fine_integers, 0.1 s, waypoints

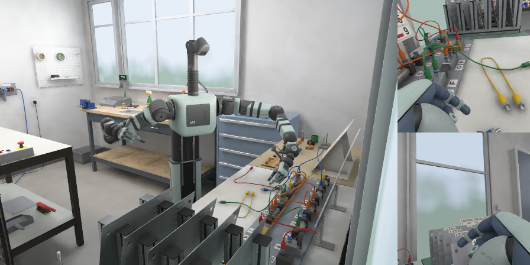R 446 -388 319, 56 72 -41, 81 -37 46, 17, tips 12 19 105, 13 60 105, 5 37 62, -8 34 55. L 525 219 57, -28 -60 -75, -91 42 0, 16, tips 13 -19 104, 13 -60 105, 5 -36 62, -8 -33 56. Base. Camera 1555 -588 632, -90 37 -25, 38 92 -1
44628,-38792,31857,-18745,-16224,-15742,1692,1229,1883,10472,1256,5982,10544,547,3689,6189,-810,3406,5532,52531,21884,5728,13364,-21009,5062,1620,1283,-1916,10418,1303,-5955,10532,523,-3639,6231,-831,-3342,5579,0,0,0

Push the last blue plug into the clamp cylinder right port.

44601,-38841,31853,-18807,-16367,-15641,1667,1220,1858,10479,1198,5989,10499,544,3698,6209,-812,3405,5542,51918,20406,1728,14147,-21185,4867,1734,1298,-1916,10423,1288,-5962,10529,521,-3652,6194,-832,-3335,5578,-13,-1,10
